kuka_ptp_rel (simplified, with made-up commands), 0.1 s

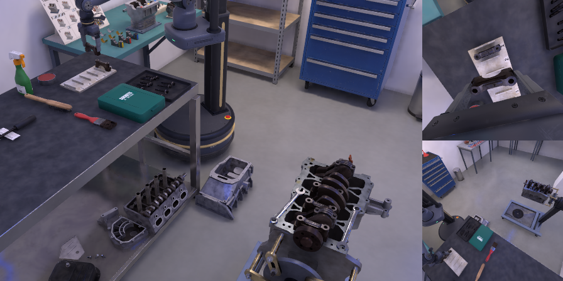R joints -15 63 36 0 81 -11, 679 162 965, 0 0 -100, -43 90 0, 95. Torso joints 530. Base. Camera 1145 2223 1864, -40 -70 -60, -87 49 2

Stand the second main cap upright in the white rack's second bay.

PTP_REL {A1 -0.11, A2 1.42, A3 0.28, A4 -0.19, A5 -1.50, A6 -1.15}
GRIP(84.7)
